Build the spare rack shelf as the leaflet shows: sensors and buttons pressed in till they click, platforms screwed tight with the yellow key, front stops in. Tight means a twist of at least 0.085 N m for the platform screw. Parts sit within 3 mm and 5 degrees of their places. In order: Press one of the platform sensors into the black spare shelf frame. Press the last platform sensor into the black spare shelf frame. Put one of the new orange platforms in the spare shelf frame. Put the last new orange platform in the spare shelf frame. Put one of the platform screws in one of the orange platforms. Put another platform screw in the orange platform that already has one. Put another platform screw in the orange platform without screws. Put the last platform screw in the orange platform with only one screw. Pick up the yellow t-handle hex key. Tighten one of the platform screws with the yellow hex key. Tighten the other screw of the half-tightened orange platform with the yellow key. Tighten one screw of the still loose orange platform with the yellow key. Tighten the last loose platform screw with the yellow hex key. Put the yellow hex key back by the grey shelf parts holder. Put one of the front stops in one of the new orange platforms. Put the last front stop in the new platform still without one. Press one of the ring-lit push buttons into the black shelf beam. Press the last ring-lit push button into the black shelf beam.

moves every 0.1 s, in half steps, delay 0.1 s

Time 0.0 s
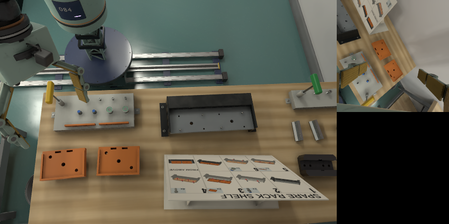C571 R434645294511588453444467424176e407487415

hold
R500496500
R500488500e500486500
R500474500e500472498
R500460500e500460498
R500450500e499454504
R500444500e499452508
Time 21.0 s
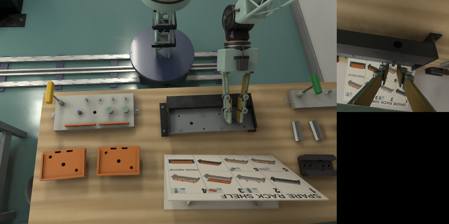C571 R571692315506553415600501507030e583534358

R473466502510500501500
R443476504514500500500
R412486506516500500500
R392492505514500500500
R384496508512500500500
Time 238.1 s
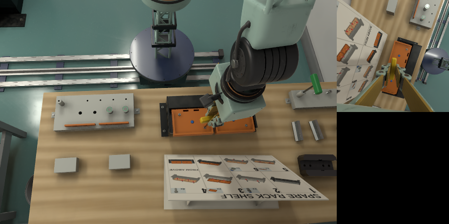C571 R544666305500600500471500596017e532485372

R500500500500416500500
R498500500500416498500
R500504500500436498500
R502510500500468500500
R502512500
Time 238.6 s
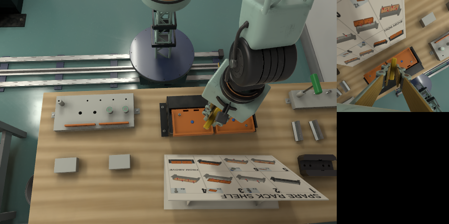C571 R544666305500600500418500557017e531485372

hold
hold
R500504500500534500500
R500502500500570500500
R498502500500588500500
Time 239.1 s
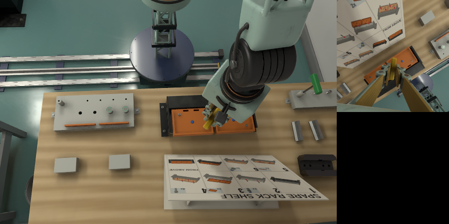C571 R544667305500600500426500567017e532486372

R500502500500590500500
R500502500500590500500
R500502500500590500500
R500502500500590500500
R498502500500574498500
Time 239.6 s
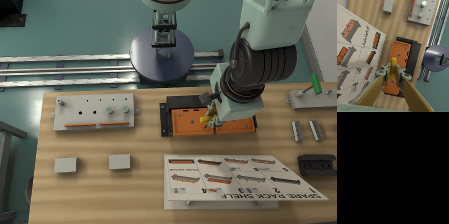C571 R544667305500600500492500600017e532486372

R500502500500542500500
hold
hold
hold
R498502500500542498500
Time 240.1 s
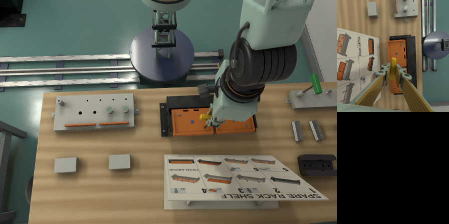C571 R544667305500600500514500599018e532486372

R500502500500576500500
R500502500500592500500
R500502498502592500500
R500504500500594500500
R500504500500596500500
